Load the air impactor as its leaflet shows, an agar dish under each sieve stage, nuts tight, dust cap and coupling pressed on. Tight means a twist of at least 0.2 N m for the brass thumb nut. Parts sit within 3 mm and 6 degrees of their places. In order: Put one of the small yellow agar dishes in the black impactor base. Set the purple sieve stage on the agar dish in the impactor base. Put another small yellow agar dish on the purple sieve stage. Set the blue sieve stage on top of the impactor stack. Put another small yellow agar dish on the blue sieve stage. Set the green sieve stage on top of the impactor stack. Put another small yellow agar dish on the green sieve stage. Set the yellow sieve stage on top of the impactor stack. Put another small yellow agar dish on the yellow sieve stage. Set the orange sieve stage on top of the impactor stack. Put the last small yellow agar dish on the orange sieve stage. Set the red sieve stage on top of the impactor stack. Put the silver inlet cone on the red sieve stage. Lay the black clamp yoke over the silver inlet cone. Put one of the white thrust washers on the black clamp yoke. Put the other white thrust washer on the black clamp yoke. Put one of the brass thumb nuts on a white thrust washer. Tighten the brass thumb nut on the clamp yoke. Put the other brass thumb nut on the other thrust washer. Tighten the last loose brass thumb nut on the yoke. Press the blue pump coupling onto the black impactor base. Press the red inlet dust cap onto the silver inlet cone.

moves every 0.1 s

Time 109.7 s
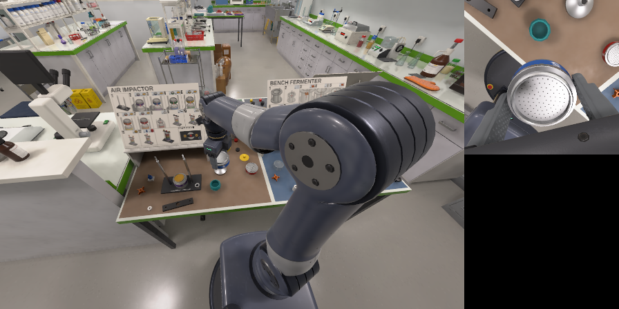C549 R485614348501600499541500591071e528524280 E494549

R445494515500503501500
R446493513
R447493512500502500500
R446493513500503500500
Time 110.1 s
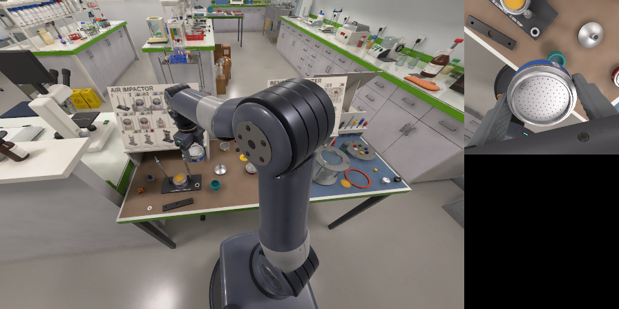C549 R462612354501600499545500589071e515528291 E494549

R447495514500503501500
R448498514501503501500
R450507513501504501500
R454518510500504501500
